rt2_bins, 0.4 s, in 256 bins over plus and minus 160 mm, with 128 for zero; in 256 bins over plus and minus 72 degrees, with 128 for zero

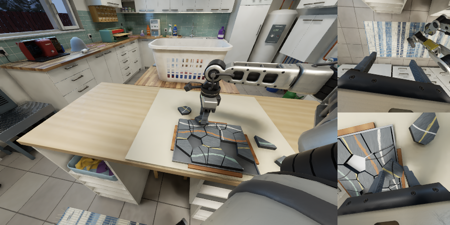R 367 -362 68, 0 -1 -100, 80 -60 1, 52. L 289 341 115, 1 -1 -100, -77 -64 0, 92. Base. Head -29 40. Camera 114 -42 411, 67 -37 -64, -49 -87 0

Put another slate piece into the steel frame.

0 95 174 127 128 128 57 159 128 128 128 128 128 128 42 128 128 128 128 128
